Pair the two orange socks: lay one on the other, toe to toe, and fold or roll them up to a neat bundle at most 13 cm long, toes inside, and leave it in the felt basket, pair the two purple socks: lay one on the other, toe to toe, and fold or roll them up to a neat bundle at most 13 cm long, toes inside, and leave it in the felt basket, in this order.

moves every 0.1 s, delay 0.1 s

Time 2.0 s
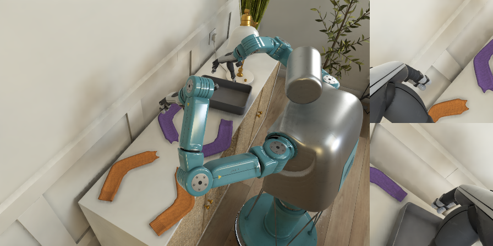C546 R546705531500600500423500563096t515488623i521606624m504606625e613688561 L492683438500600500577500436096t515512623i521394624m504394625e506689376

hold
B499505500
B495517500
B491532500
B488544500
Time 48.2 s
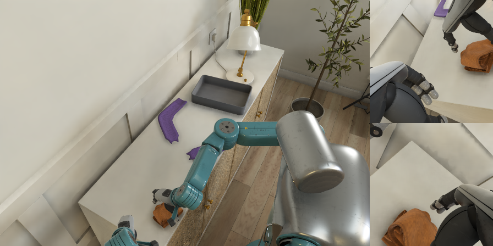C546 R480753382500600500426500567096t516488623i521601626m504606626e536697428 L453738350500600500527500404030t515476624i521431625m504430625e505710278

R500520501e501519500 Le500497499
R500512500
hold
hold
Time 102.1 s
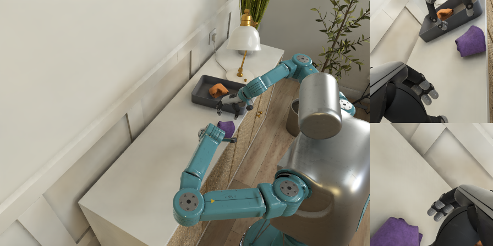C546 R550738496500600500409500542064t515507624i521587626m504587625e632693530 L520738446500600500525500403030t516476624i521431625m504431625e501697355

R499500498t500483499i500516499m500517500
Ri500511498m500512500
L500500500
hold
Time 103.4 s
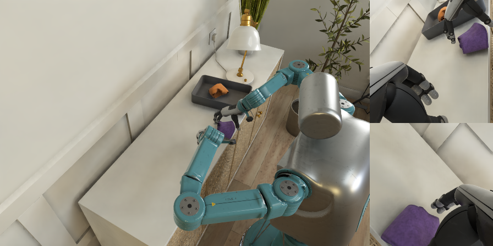C546 R550755494500600500407500537096t515488623i521604625m504606626e632702530 L519738444500600500526500404030t516476624i521431625m504431625e501697352

R500515500
hold
hold
Rt500503501i500499501m500499500
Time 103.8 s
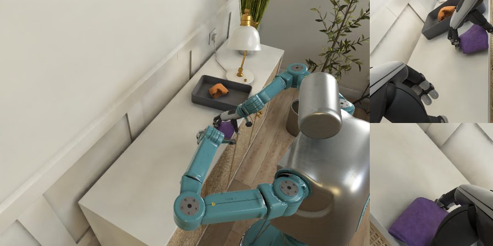C546 R550761494499600501407498536096t515488623i521604625m504606626e632706530 L519738444500600500526500404030t516476624i521431625m504431625e501697352

Rt500508502i500493501m500494500
Rt500513502i500488501m500488500
Rt500512501i500488500m500489500
Rt500510500i500490500m500489500
Rt500508499i500490500m500488500
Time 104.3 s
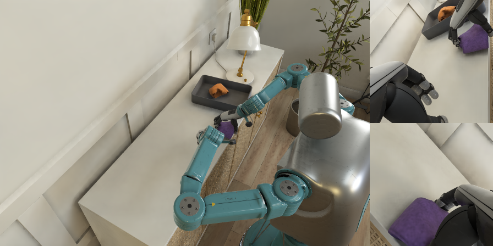C546 R550761494499600501407498536080t515500625i521593626m504596626e632706530 L519738444500600500526500404030t516476624i521431625m504431625e501697352

Rt500508499i500489500m500488500
Rt500510500i500490500m500488500
Rt500511500i500489500m500488500
Rt500511500i500488500m500488500
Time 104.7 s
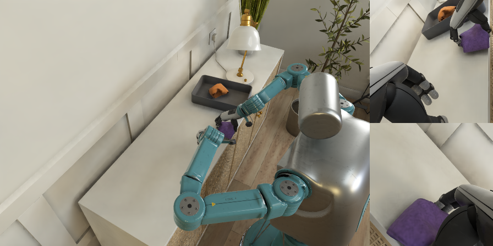C546 R550761494499600501407498536057t515510624i521580626m504582626e632706530 L519738444500600500526500404030t516476624i521431625m504431625e501697352

Rt500510500i500487500m500487500
Rt500510500i500493500m500488500
Rt500510500i500493500m500494500
Rt500504499i500494499m500497499
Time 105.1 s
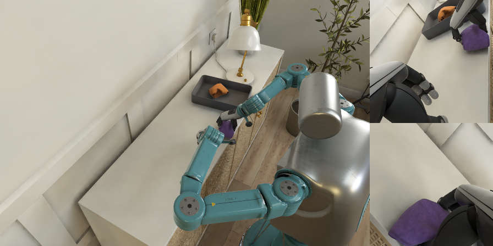C546 R550761494499600501407498536031t515521625i521567626m504567626e632706530 L519738444500600500526500404030t516476624i521431625m504431625e501697352

Rt502519495i500483495m500492497
Rt503531488i499475491m501487495
Rt504534486i499476490m501487495
Rt503525489i498482492
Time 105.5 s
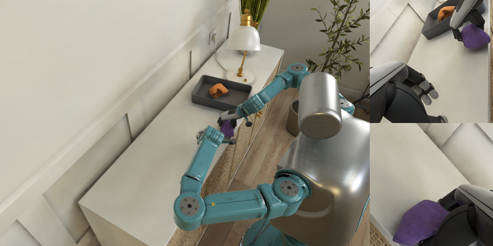C546 R550761494499600501407498536009t515534622i521556624m504559624e632706530 L519738444500600500526500404030t516476624i521431625m504431625e501697352

R500493500t503520492i499485494m500493498
R500483501t503514496i503489497m500496500
R500474501500501499500t503509498i504491498m500497500
R501470502499502499500t502506499i503492499m500497500
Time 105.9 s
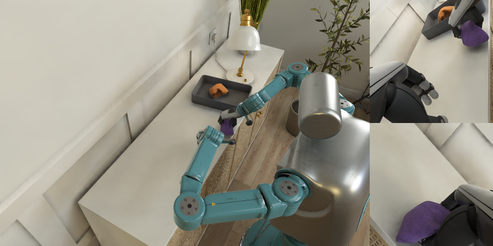C546 R550759494499600501407499536007t514535622i517556624m505557623e633704530 L519738444501600500526500404030t516476624i521431625m504431625e501697352

R503469509500505501500t501505499i501494499
R506469517501508503500t501504499i500495499
R508473523502511504500t501504500i499496499m500498500e514485503
R509478525503513505500t501503500i500497499
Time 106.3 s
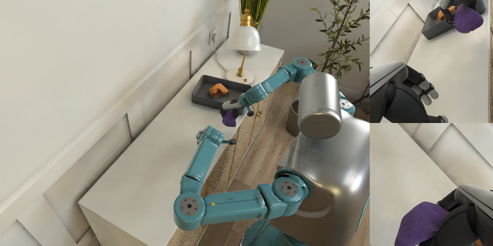C546 R552745498497600501410497542009t515531624i521555625m505556625e635698531 L519738444501600500526500404030t516476624i521431625m504431625e501697352

R507484522503512504500t501503500i500497499
R506488517502509503500
R503494510
R501498503
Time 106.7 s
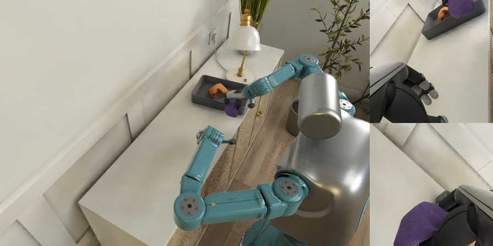C546 R555738507492600505418490557010t515530625i521555626m505556625e641694532 L519738444501600500526500404030t516476624i521431625m504431625e501697352

Rt501503500
R500500500500501500500
hold
hold
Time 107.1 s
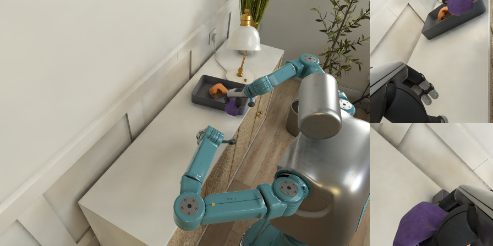C546 R555737508491599506419490558011t514529625i521555626m505556625e641694532 L519738444500600500526500404030t516476624i521431625m504431625e501697352

Ri500497500
R501500504501501500500
R502499514501504501500
R504498526501509502500t501504499m499498500
R507498538502513502500
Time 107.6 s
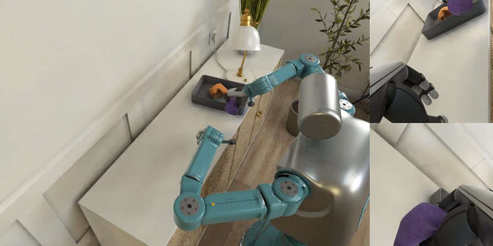C546 R556737511491599507421489560011t515529625i522555626m505556625e642694532 L519738444500600500526500404030t516476624i521431625m504431625e501697352

R509498544502515502500i499497499
R509498547502516502500
R509501547502516502500
R510505544502514501500
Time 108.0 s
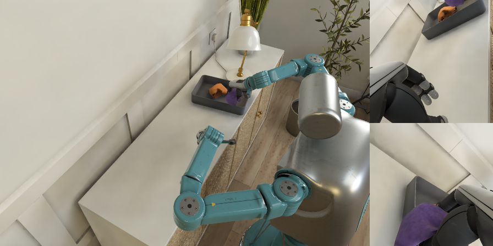C546 R559736528490599511435485574010t515530625i521554626m504555626e648695533 L519738444500600500526500404030t516476624i521431625m504431625e501697352

R511511540501511500500
R511517534499508499500
R508523526497506498500
R503527514496504498500e500505500
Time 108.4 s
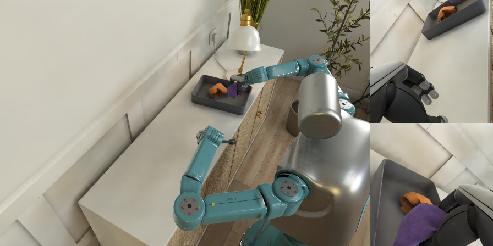C546 R564741545492599513448485584010t514530625i521554626m504555626e653697533 L519738444500600500526500404030t516476624i521431625m504431625e501697352

R499529505496501497500
R497527500497500498500
R497524498497500498500
R497521498497500498500
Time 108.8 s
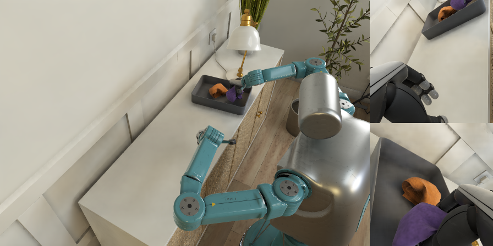C546 R564752549496600508451491587010t514530625i521554626m504555626e652700533 L519738444500600500526500404030t516476624i521431625m504431625e501697352

R497515499498500499500
R498508499i500497499
hold
hold
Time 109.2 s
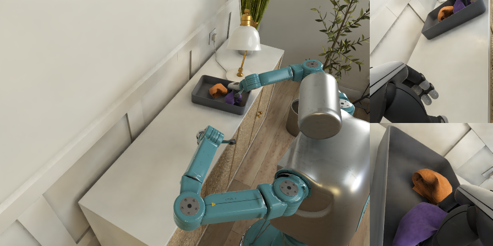C546 R563759548498600505451495587010t514530625i521554626m504555626e650703533 L519738444500600500526500404030t516476624i521431625m504431625e501697352

hold
Rt501502500i500499500m500501500
Rt500492501i500513502m500514502
Rt501479500i500528501m500526501
Rt501475499i500530499m501527500
Rt501480499i500522498
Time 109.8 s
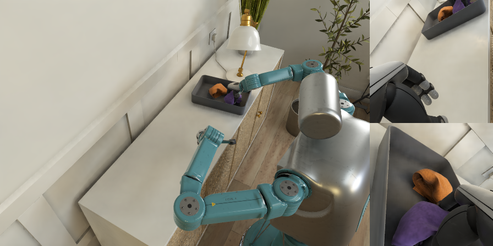C546 R563759548497600505451495587029t515523626i521566628m503567627e650703533 L519738444500600500526500404030t516476624i521431625m504431625e501697352

Ri500514498m500514499
Ri500507499m500508499
hold
R500495500
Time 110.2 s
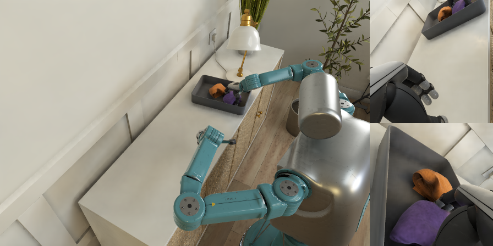C546 R563759548497600505451495587071t516503625i521590626m504589626e650703533 L519738444500600500526500404030t516476624i521431625m504431625e501697352

R500483500502500501500
R500472499503500502500
R501465498504501503500
R502463493504504502500t500503500i500498500m500499500
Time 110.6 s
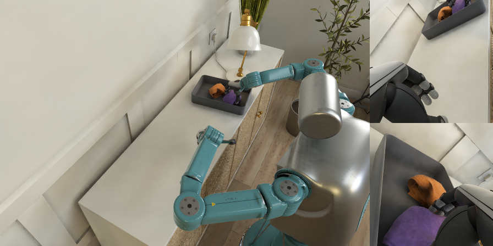C546 R563752548496600507451492587073t516502625i521591626m504590625e651701533 L519738444500600500526500404030t516476624i521431625m504431625e501697352

R504465484503509501500t500509500i499494500m500496499
R505471474502514501500t500515500i499490500m500494499
R505478469501518500500t499498500i500502500m500502500
R506484467501520500500
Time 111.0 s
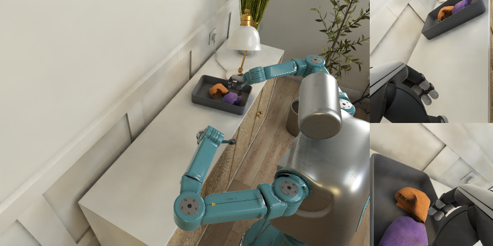C546 R565738542494599512462486591061t516510625i521585626m504587625e648696533 L519738444500600500526500404030t516476624i521431625m504431625e501697352

R506486466500520499500e467484493
R505487467500518499500e469476491
R505488472500516499500e473476490
R504492480500512499500e481483492
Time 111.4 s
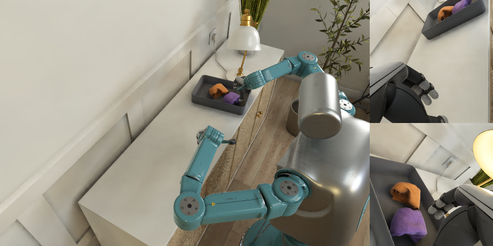C546 R567732528498599514488486598072t515504625i521590626m504591625e636689530 L519738444500600500526500404030t516476624i521431625m504431625e501697352

R502497490
hold
hold
hold
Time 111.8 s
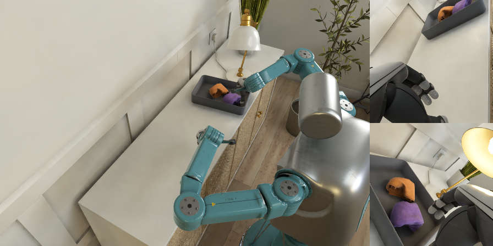C546 R568730523500599515498485599072t514504625i521590626m504591625e631685528 L519738444500600500526500404030t516476624i521431625m504431625e501697352

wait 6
R500500500500501500500
hold
hold
hold
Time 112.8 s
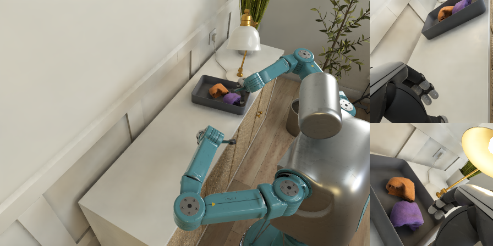C546 R568730523500599514499486599072t514504625i521590626m504591625e631685528 L519738444500600500526500404030t516476624i521431625m504431625e501697352

hold
hold
hold
hold
